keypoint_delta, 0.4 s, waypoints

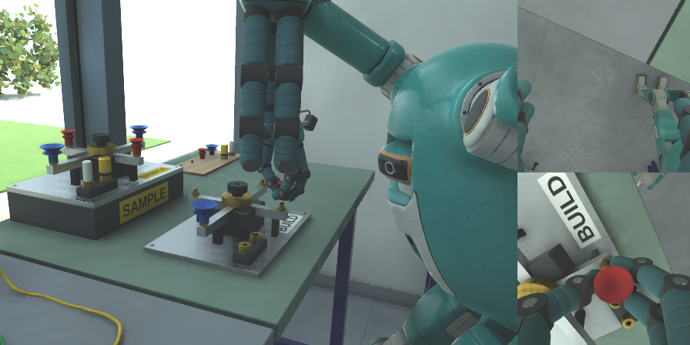R 47 237 741, 6 100 0, 66 -4 -75, 0, tips 0 -7 141, 12 14 146, -12 0 141. L 11 62 361, 0 100 0, 4 0 100, 126, tips 0 75 145, 12 -74 147, -12 -74 147. Base. Camera 1150, 1 26 96, 100 -3 0

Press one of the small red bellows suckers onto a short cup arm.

R500490500497501504503501497t500515493i500482492m500495498 L500500500 B500500500
